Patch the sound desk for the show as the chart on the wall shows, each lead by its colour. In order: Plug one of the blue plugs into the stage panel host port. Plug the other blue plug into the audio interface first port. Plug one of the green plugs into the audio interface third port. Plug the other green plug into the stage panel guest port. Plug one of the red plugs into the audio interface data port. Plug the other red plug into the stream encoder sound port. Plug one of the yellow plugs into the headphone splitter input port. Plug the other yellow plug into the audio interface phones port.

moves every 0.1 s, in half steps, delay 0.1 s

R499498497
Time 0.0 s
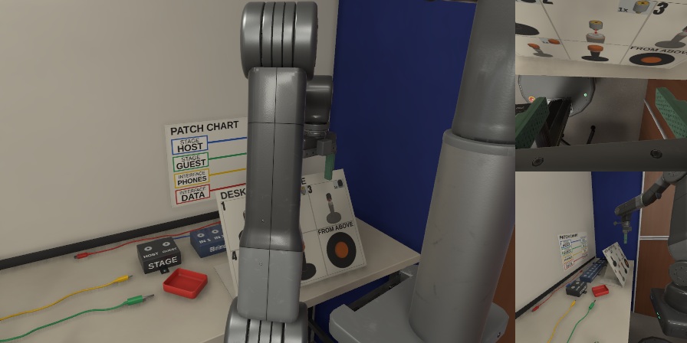C519 R533582461500600500581500559110e506496378

R491498496
R481496493
R462492486
R442490478
R425488472
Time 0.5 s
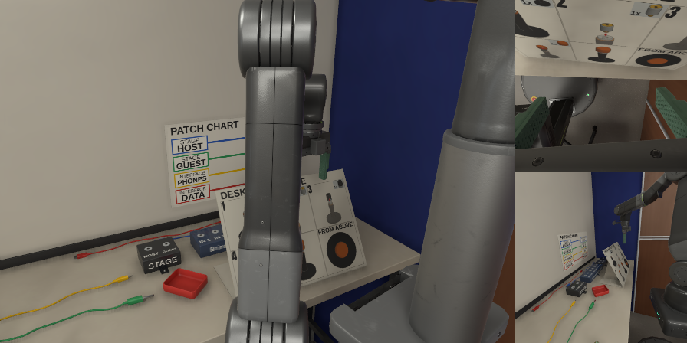C519 R525580459500600500581500559110e504495374

R413486469
R407486466
R406486465
R404486464
R403484466
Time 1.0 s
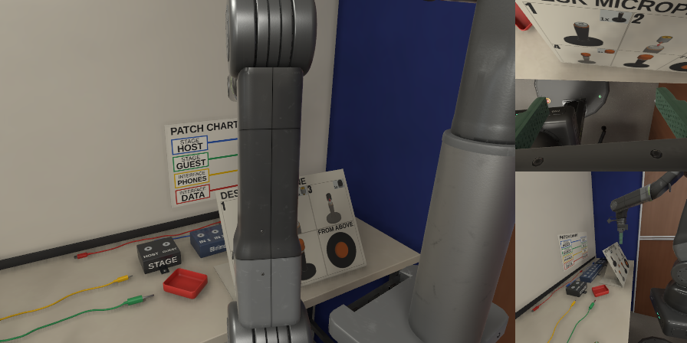C519 R501577450500600500581499559110e501494362

R403486466
R404490464
R405494463
R406496461
R406500459
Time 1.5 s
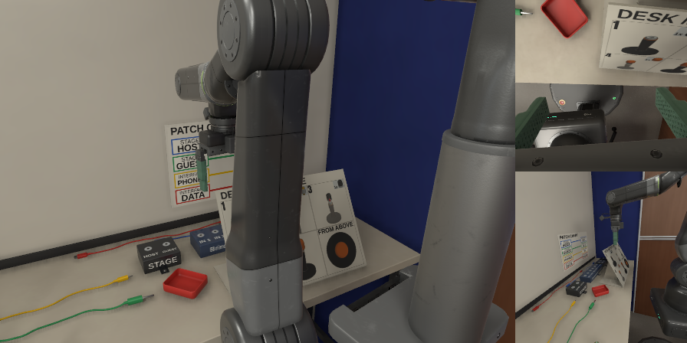C519 R475574440501600500581499559110e502493355

R408502455
R410500456
R409496458
R408496460
R409498458
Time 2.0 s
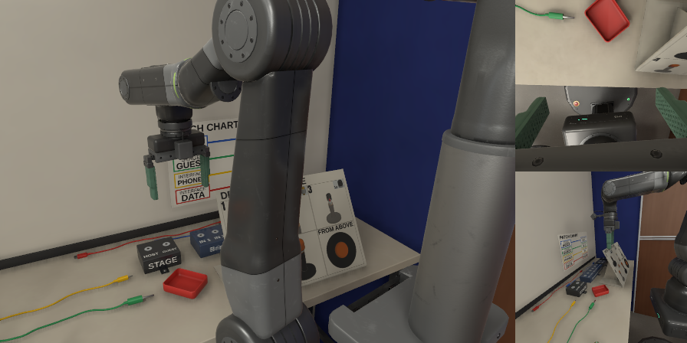C519 R450574428501600500581499559110e501493355

R410500456
R411500455
R414500454
R417500451
R420500445
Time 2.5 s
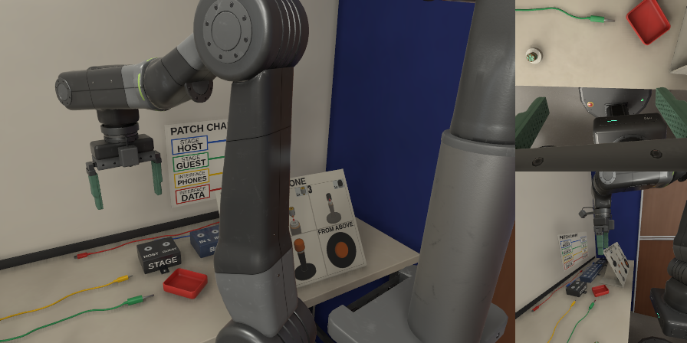C519 R427574416501600500581499559110e495494358

R418502440
R420504437
R421504437
R422504436
R421504437
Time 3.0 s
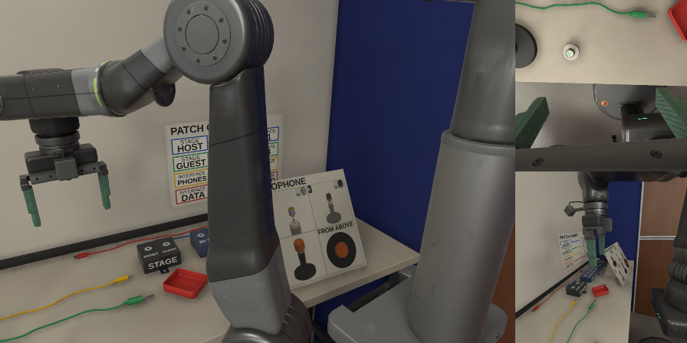C519 R405575399500600500581499559110e486495359

R428506443
R436506449
R450504460
R467502473
R483502485
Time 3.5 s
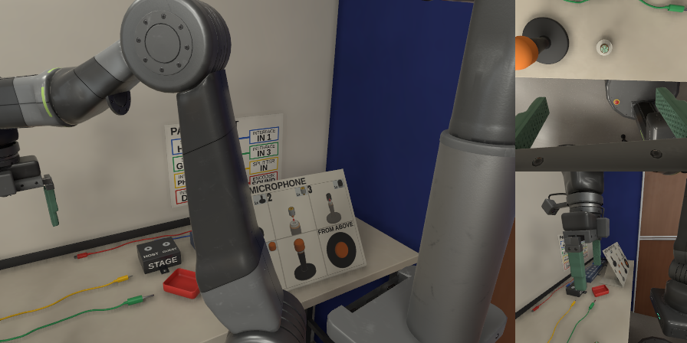C519 R390576386500600500581499559110e475497358

hold
hold
hold
R502498501
R503498504
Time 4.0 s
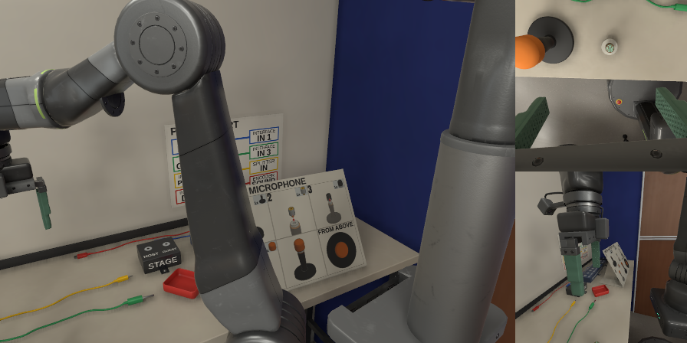C519 R389577386500600500581500559110e475497358

R509500513
R516500526
R524498543500502500500
R532496558
R540496573500502500500
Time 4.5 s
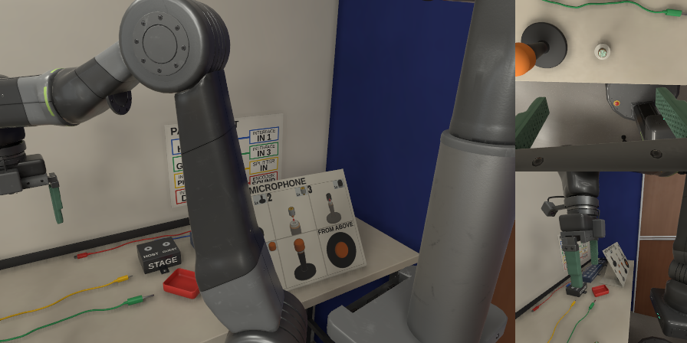C519 R393577394500600500581500558110e477497360

R546496584502504501500
R546498589
R546498589500502500500
R547498587500504500500
R548496588
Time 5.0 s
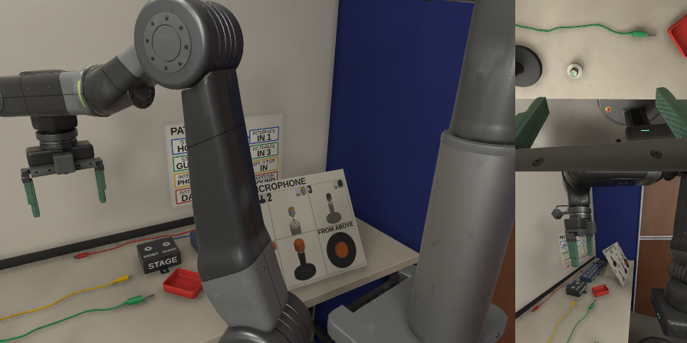C519 R405576418499600500583501556110e479497366

R546496589503502499500
R543496590501504498500
R542498587
R545500586502504501500
R548500585502504501500
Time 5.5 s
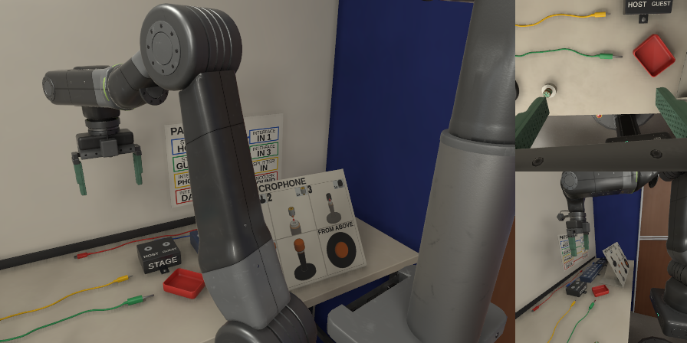C519 R417576442499600500585501553110e477499375

R548500588
R547500587501502498500
R545496586501504498500
R546496584502504501500
R546500584502504501500
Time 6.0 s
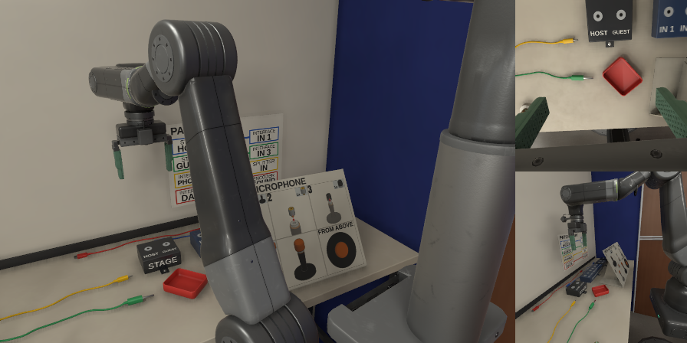C519 R429575467499600500586501551110e475503388

R539502575
R533502560501502498500
R525500541
R516498526
R508498511
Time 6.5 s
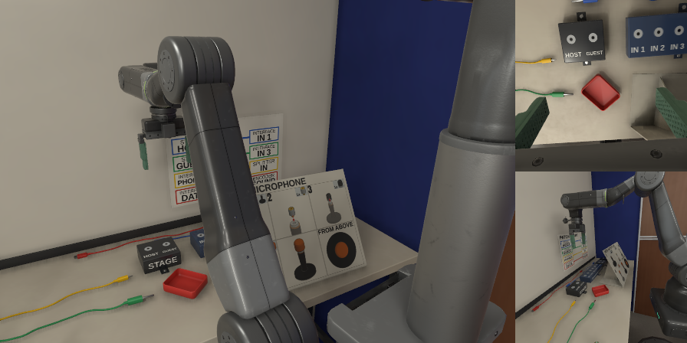C519 R437576482500600500587500549110e474507398

hold
R501498498
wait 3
R500498496
hold
R502498496
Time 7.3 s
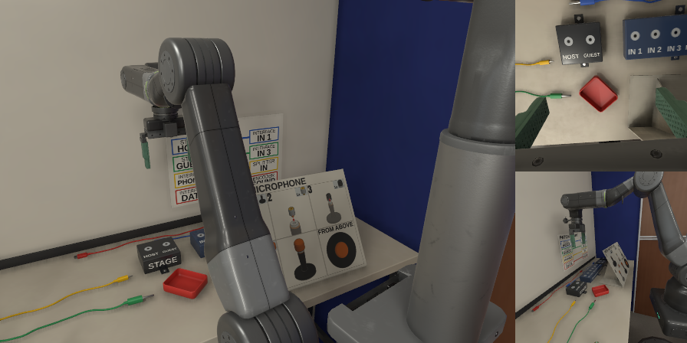C519 R437576482500600500587500549110e474507398

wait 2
R503498499
R513496502
R525496508
R542496518
R558496526500502500500
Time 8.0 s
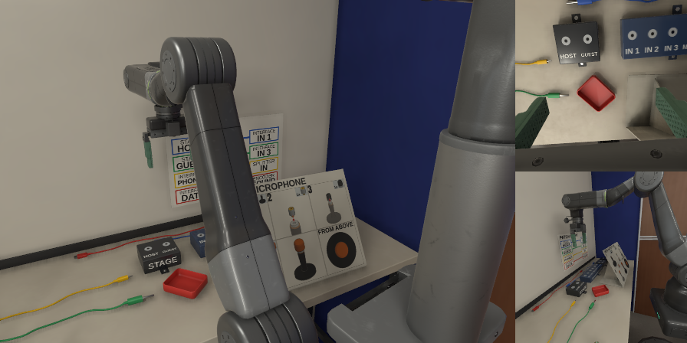C519 R441575484500600500587500550110e475507399

R576494535
R587494540
R592496545
R594496545
R594496545
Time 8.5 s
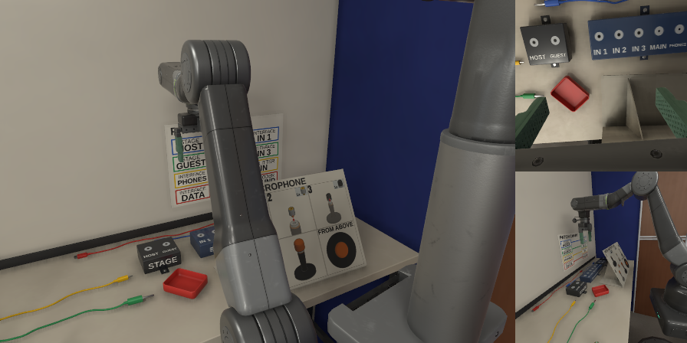C519 R462575495500600500587500549110e483509406

R592494545
R590494544
R589496541
R589496541
R590498544
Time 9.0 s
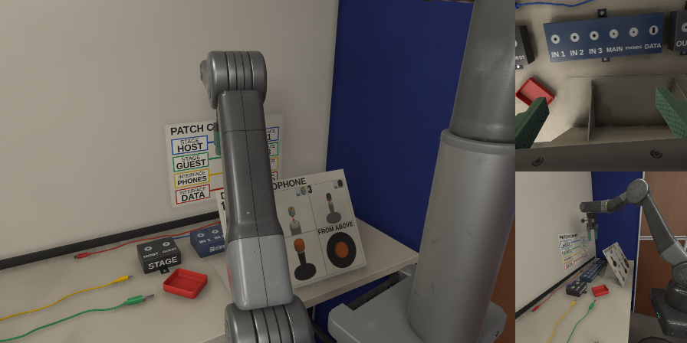C519 R487574507500600500587500549110e491514417

R589498541
R586496537
R577492533
R568492529500502500500
R549494519
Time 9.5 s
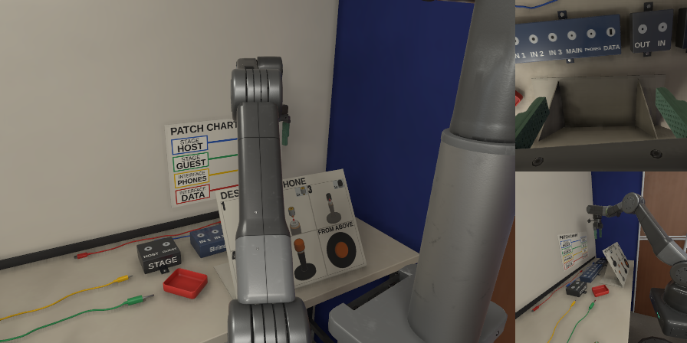C519 R510573519500600500587500549110e500523429

R530498512
R513498504
hold
hold
hold
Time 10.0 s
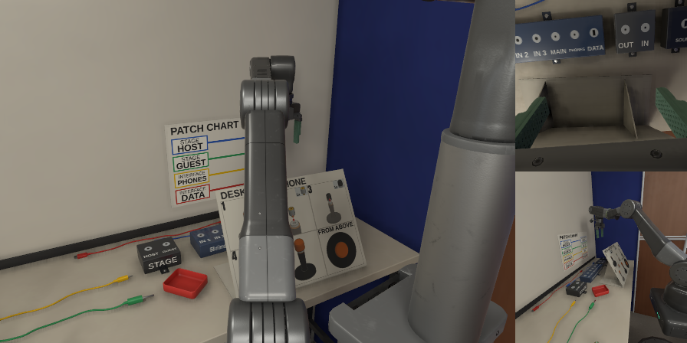C519 R516573521500600500588500548110e501526431

hold
hold
R497496496
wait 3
R499494497
R499480497e500482500
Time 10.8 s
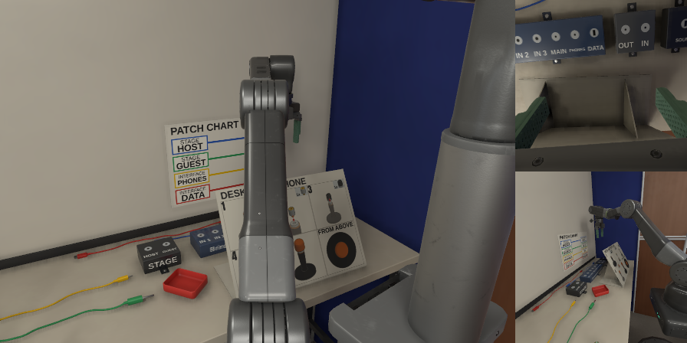C519 R516572522500600500588500548110e501526432

R499464497e500462500
R500452496e500452500
R500452496e500456500
R499458497e500460500
R499474497
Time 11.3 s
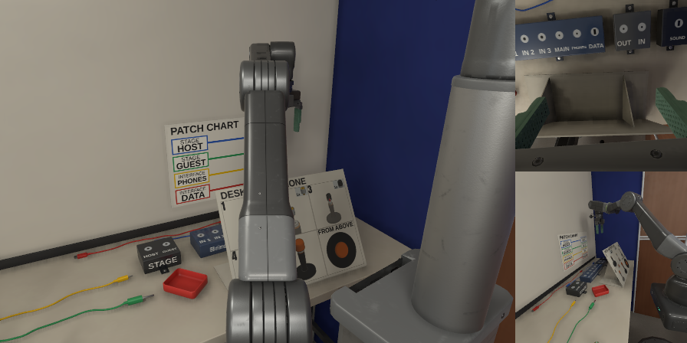C519 R516561522500600500588500548110e501514431

hold
hold
hold
hold
R498496495
R496496494 B500499500
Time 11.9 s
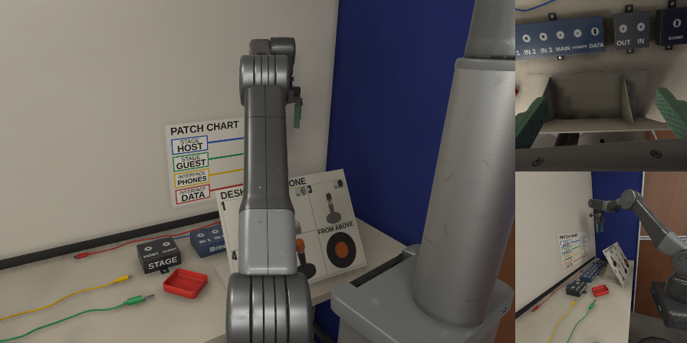C519 R516560521500600500588500548110e501514431

R493496492 B501498499
R491498491 B501496498
R489498490500498500500 B502495498
R486498487 B502494498
R481498484 B502493497
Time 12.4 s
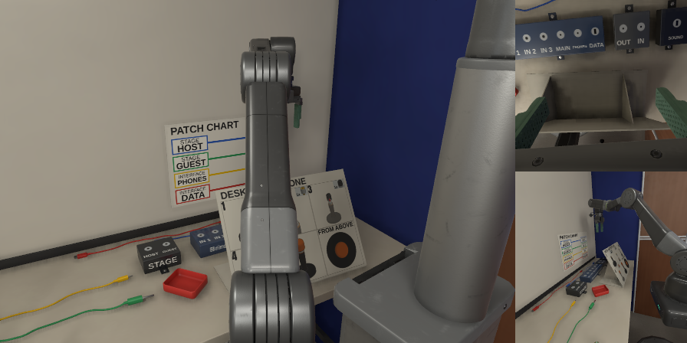C519 R516560521500600500588501548110e502512431

R480498482 B502492496
R481498480500498500500 B503491496
R476498480 B503489496
R472496480502498501500 B504488496
R472498476500498500500 B504488495
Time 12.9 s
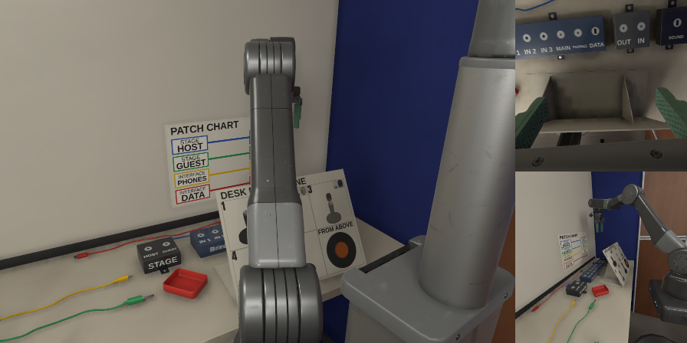C519 R516560521499600500588500548110e504507430

R470498473500498500500 B504487494
R468498474500498500500 B504486494
R468496473500496500500 B505486494
R466498474 B505485494
R463496471500498500500 B505484494
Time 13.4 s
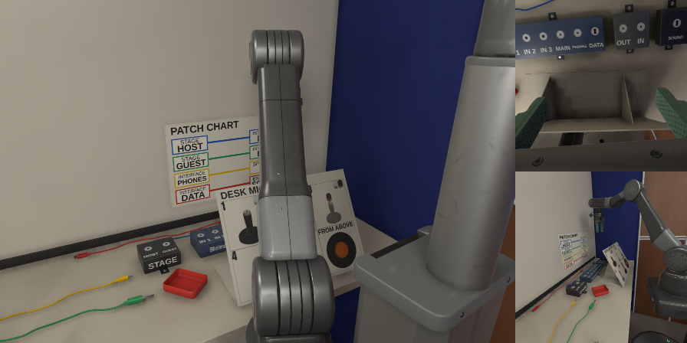C519 R516560521500600500588500548110e507502430

R463498469500498500500 B504484494
R465498470 B505484493
R463498469500496500500 B505484493
R462498471 B505484493
R462498471 B505484494
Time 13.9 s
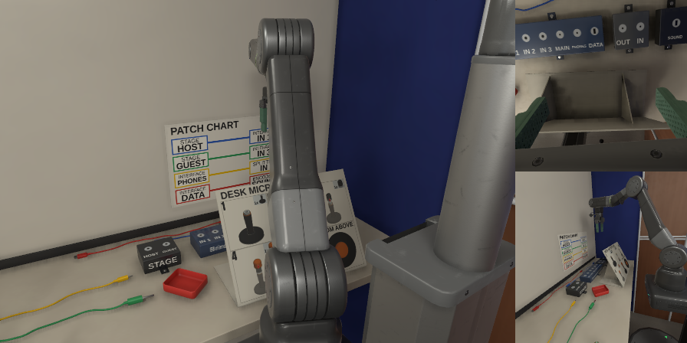C519 R516560521500600500588500548110e512497430

R464496471500498500500 B505484494
R464498471500496500500 B505485493
R466498472 B505485493
R466498472 B504485494
R467498475500498500500 B504486495
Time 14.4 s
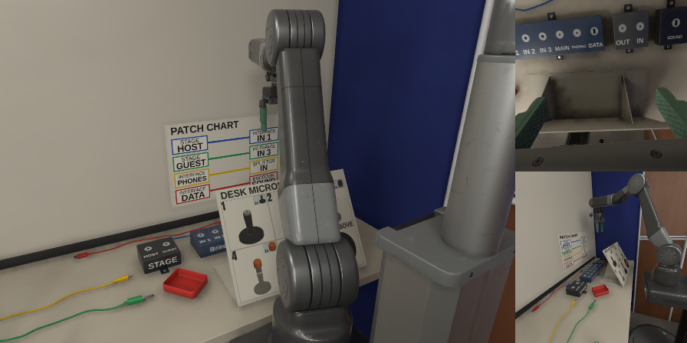C519 R516560521500600500588500548110e516493430

R469498474 B504486495
R470498476500498500500 B504487494
R474498478499498502500 B504488495
R476498479 B504489495
R477498481500498500500 B503490496
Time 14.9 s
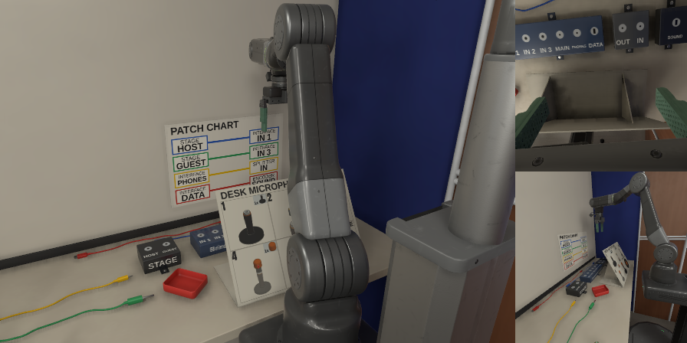C519 R516560521500600500588501548110e520491430

R481498483 B502491496
R481498483502498501500 B502492497
R484498486 B502494497
R487498489500498500500 B502495498
R491498490 B502496498
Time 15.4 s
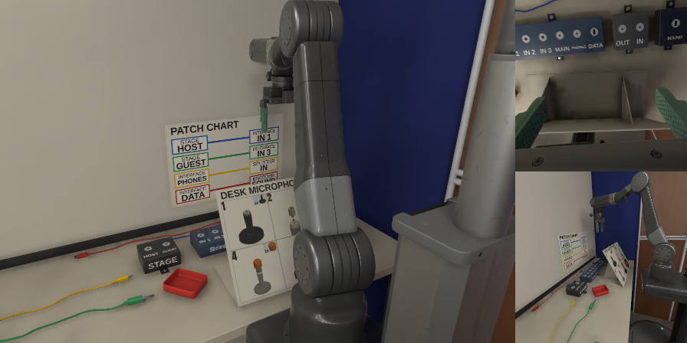C519 R516560521500600500588500548110e523490430

R494498492 B501497499
B500498499
R497498495
hold
hold
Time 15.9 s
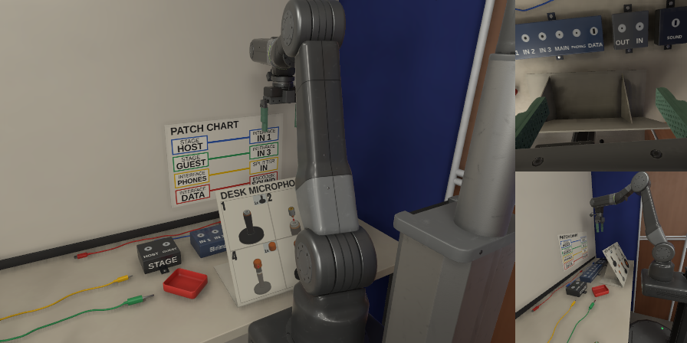C519 R516560521500600500588500548110e523490430

hold
hold
R495502496498504499500
R487508496496508501494
R477516494494514500500
R469522492492520499488
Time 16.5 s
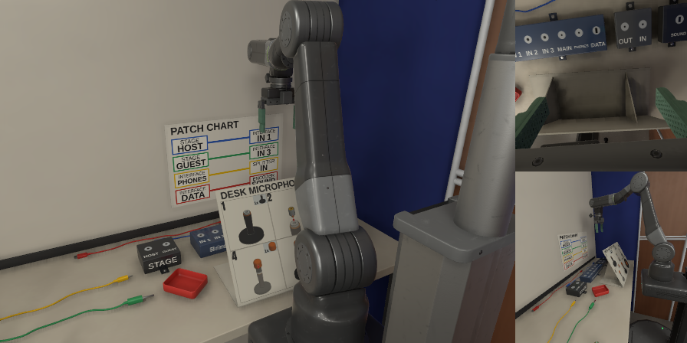C519 R513562521500600497590502543110e522491432

R458528492489526501500
R454530493487530502489
R452534492487530502500
R450534492487530500494
R451536490485530499500
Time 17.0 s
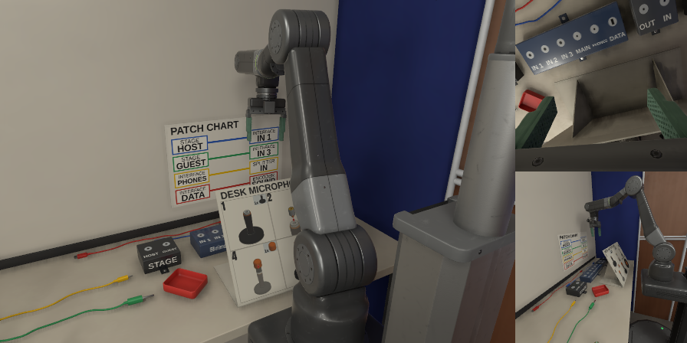C519 R501571520497599486598505517087e517494439

R451536490485530501494
R450534492487532502500
R450532492487532500494
R450534492487530500500
R450536492487530502495
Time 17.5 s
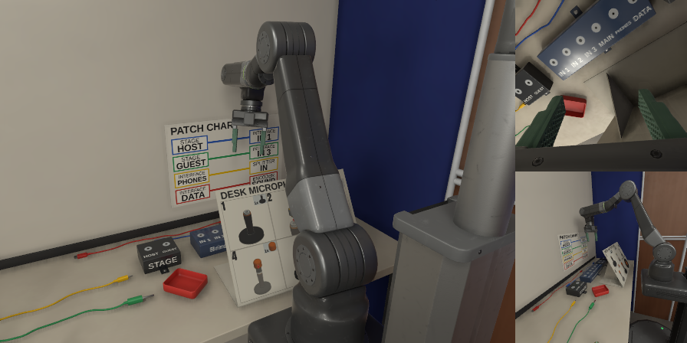C519 R487580518492596475599505487075e511500445

R450534492487530502500
R448532491487530502494
R448532493487532502500
R448536493487532502495
R446540492486530504500
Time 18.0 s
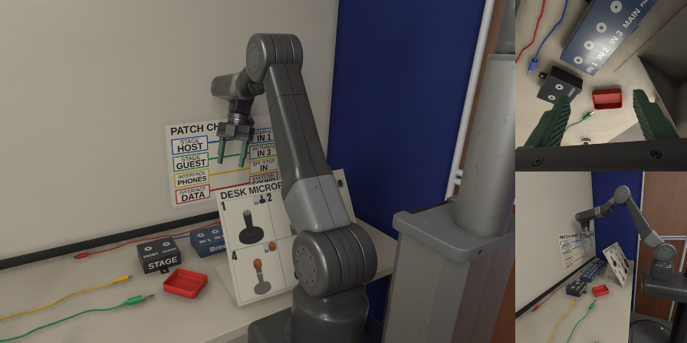C519 R473590517482592466591502458059e506505451

R440544490485528508494
R432548488484526511500
R427550484485524514496
R424552483484524516500
R422554482484524518495
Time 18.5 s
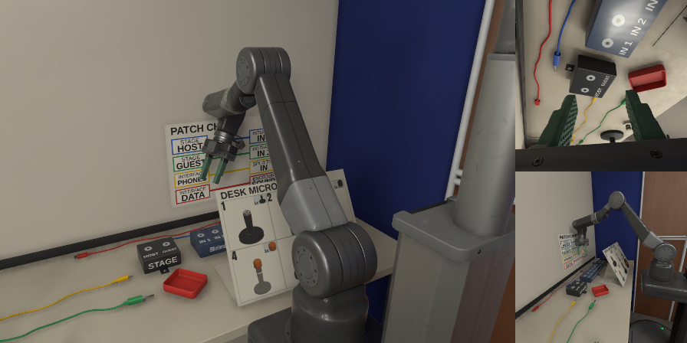C519 R454604514464584459577502437049e500512458

R422556482484524518500
R424556483484524518495
R425558483485526520500
R425560483485524518496
R429556485486522516500
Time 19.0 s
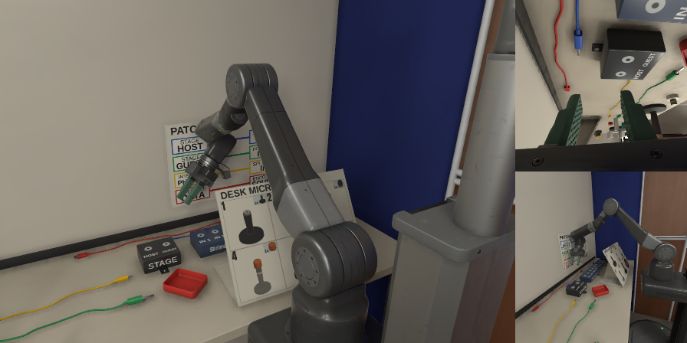C519 R433620510442570458561502420035e493522464

R435550487489518513500
R443546487492512510500
R449542489496508507500
R459536490
R469526492
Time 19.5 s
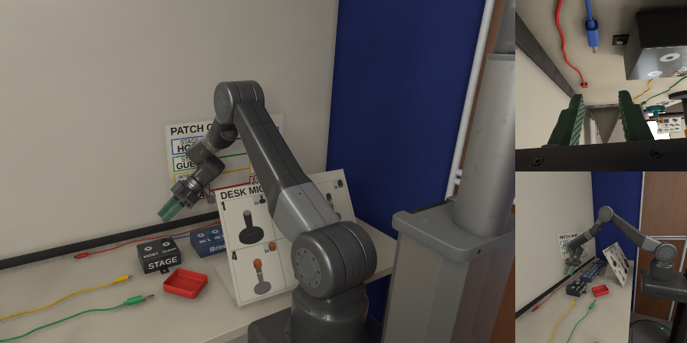C519 R418633507433562459552500415035e486531468

R479516493
R487510496
hold
R501500498
hold
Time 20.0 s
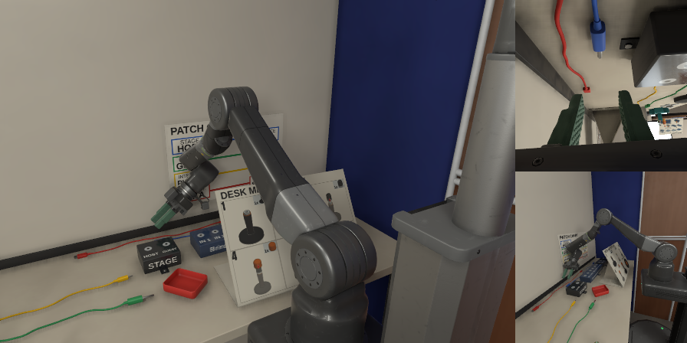C519 R414635506433562460552501415035e483534468

hold
hold
hold
R503500499
R504500499
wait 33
R503504499
R502512501
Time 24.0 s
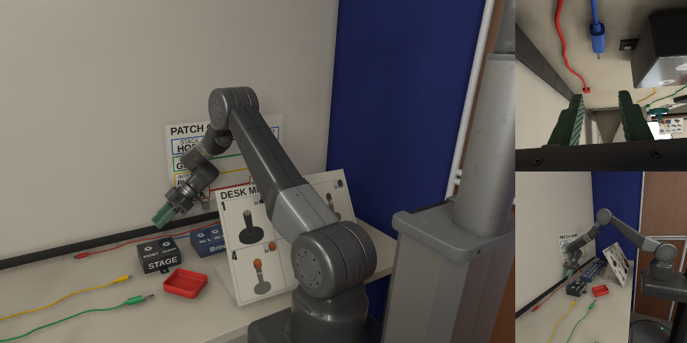C519 R415636506433562460552501415035e483534468

R503522503500502500500
R503530503
R505534504500502500500
R505536504
R503534503
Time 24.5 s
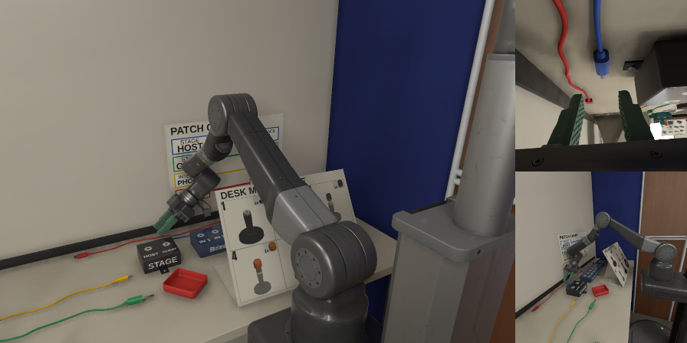C519 R415644508432562460551500414035e483540471

R500530500
R501524498
R501516498
R503512499
R503508499
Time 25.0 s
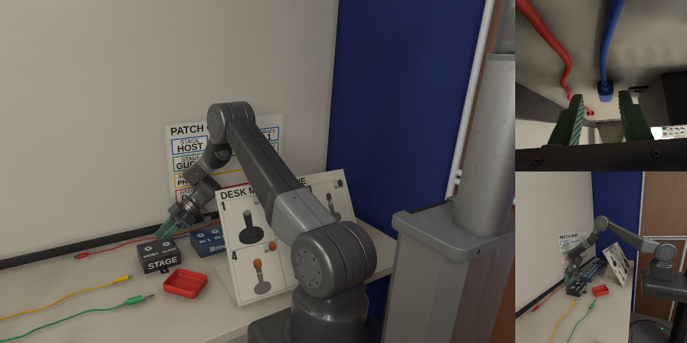C519 R415651508432562460551500414035e481544473

hold
hold
hold
R501498498500500500482
hold
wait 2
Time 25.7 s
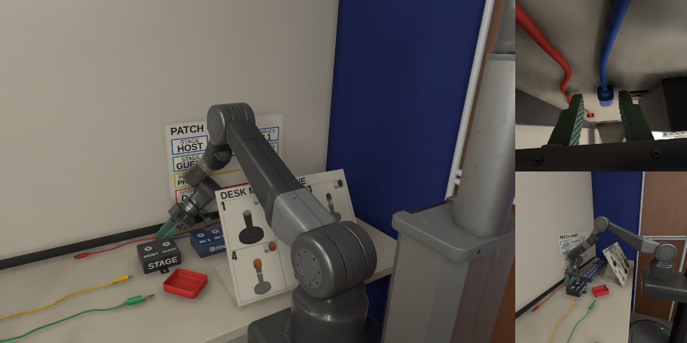C519 R415651508432562460551500414023e481544473

hold
hold
R501498498500500500483
hold
hold
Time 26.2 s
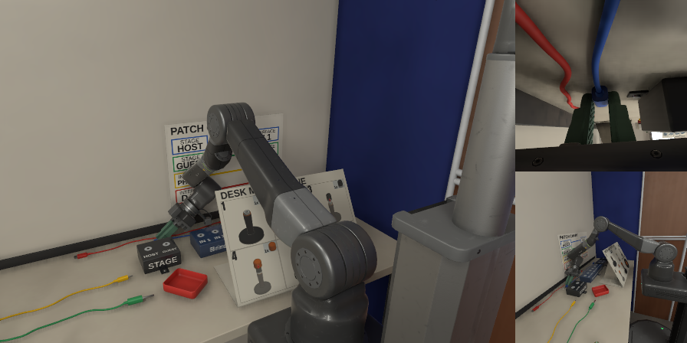C519 R415651508432562460551500414014e481544473

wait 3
R500492500
R499484497503502499500
R495474496503502497500
R492466493503500497500
R490458492504500493500
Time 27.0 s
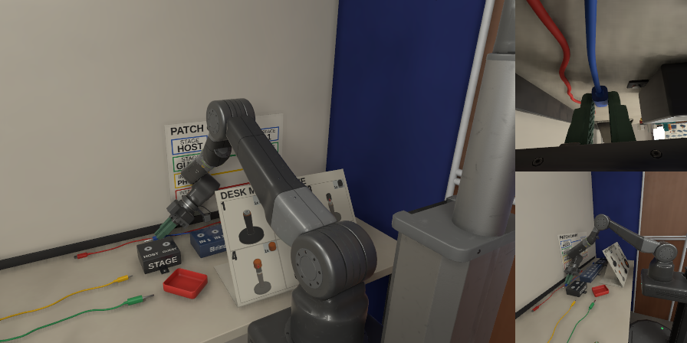C519 R414646507433564462550501413014e481540471

R489456490506500489500
R485456487508500484500
R482462485511500480500
R480466485514500477500
R480470485515500473500
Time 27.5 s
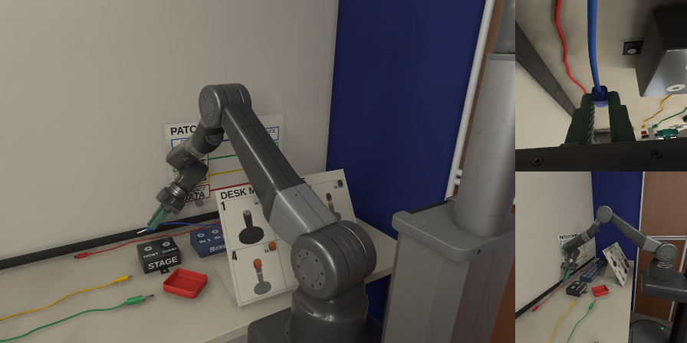C519 R409636504444576468550500413014e478529460

R480470485516500472500
R478472484516502472500
R479470482516502472500
R480468483517500470500
R482466484516500472500
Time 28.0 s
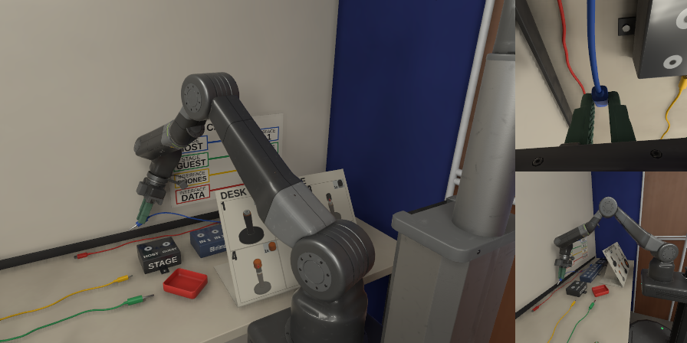C519 R403628500467592481549500413014e471523448

R482468484516502472500
R482470484516502472500
R480468483518500472500
R487472483518500472500
R493476483516500472500
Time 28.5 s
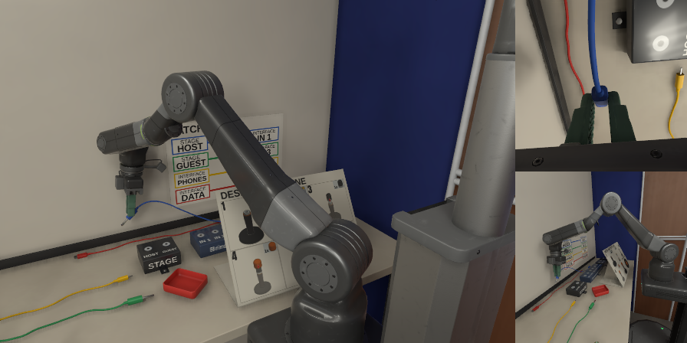C519 R398620496493600496549500413014e463523438

R504484482514500471500
R513492479514500471500
R522498478516500472500
R529502476517500470500
R529504476515500469500
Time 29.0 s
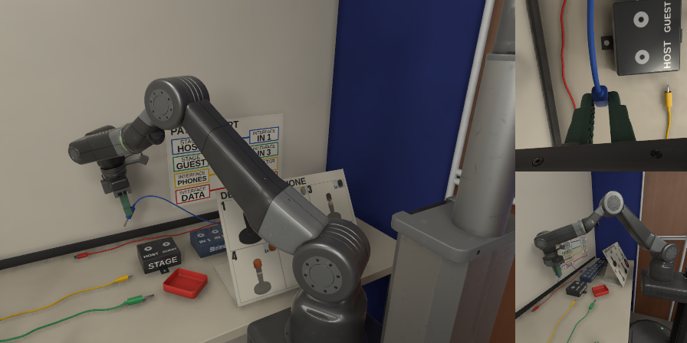C519 R402619490520597510549499413014e457525431

R529502478514500471500
R529502478514500471500
R530502479514500471500
R529502478514500471500
R528504480513500475500
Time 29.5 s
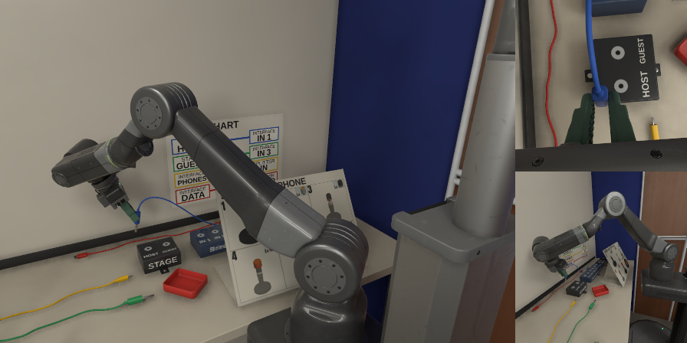C519 R409620485545586523548498412014e452528425

R525510483510500478500
R522516486508498484500
R516522489
R515524492501500496500
R514524496
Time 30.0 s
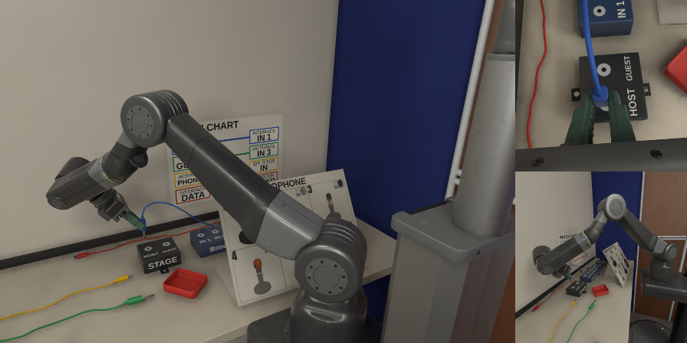C519 R413625481555578528549497413014e449531423

R509524499
R505516497
R505508497
R503502499
R503500499
